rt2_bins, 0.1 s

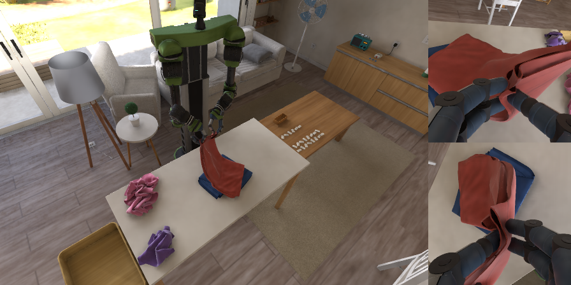R 465 -245 1105, 32 21 -92, -56 -75 -36, 0, tips 0 -2 144, 12 14 145, -12 14 146. L 415 -108 1070, 70 -37 -61, -25 -93 27, 0, tips 0 16 143, 12 0 145, -12 2 145. Base. Camera 1282 -689 2140, -56 36 -75, 50 87 5

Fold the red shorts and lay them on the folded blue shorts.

0 128 128 128 128 128 128 255 128 128 128 128 128 128 128 128 128 128 128 128 128 128 128 255 128 128 128 128 128 128 128 128 128 128 128 128
